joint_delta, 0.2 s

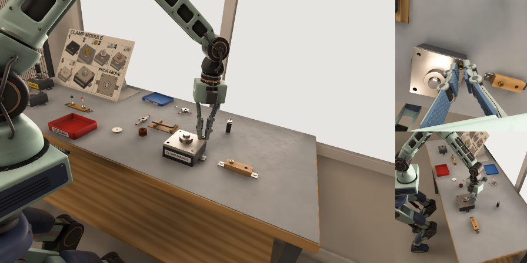R joints 8 36 -26 97 19 51 98, 490 -233 78, 0 0 -100, 65 -76 0, 13. Torso joints 303. Base. Camera -116 -554 468, 76 43 -49, 54 -83 11

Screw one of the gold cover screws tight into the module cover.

R499500500500499500501513 B500500500
